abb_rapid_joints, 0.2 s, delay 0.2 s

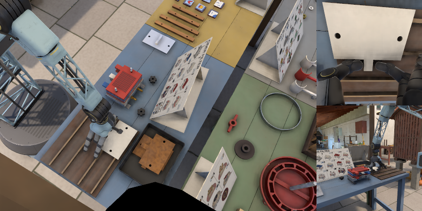R joints -5 53 -7 100 7 28 90, 731 -11 14, 0 -4 -100, -8 -100 4, 31, tips 0 -29 158, 30 125 157, 0 26 160, -30 125 157. Torso joints 580. Base. Camera 1105 -264 1222, -16 38 -91, 89 45 3
MoveAbsJ [-5.2,52.9,-7.0,100.2,7.0,27.6,89.7], vmax, fine, tool0;
g_MoveTo 31.4;
Set_thumb [0.0,-28.8,158.4];
Set_index [30.3,124.8,156.8];
Set_middle [0.0,25.9,160.0];
Set_ring [-30.3,124.6,156.7];
Set_torso [580.0];
Set_base [0.0,0.0,0.0];

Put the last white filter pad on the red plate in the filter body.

g_MoveTo 19.1;
Set_thumb [0.0,-24.2,157.4];
Set_index [30.3,125.1,156.6];
Set_middle [0.0,18.1,160.0];
Set_ring [-30.3,125.4,157.0];
